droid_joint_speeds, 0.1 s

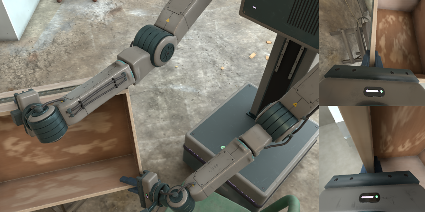R joints 62 -4 29 -68 -93 14, 810 -379 770, 1 -91 -41, 22 41 -89, 12. L joints 31 -14 39 -114 58 -31, 680 -112 505, 28 -90 -34, -22 -41 89, 12. Torso joints 552. Camera 927 293 1413, -46 -47 -75, -72 70 1

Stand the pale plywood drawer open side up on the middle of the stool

[0.20, 0.09, -0.25, 0.33, 0.05, 0.22, 1.00, 0.28, 0.06, -0.07, -0.32, 0.08, 0.05, 1.00, 0.000]
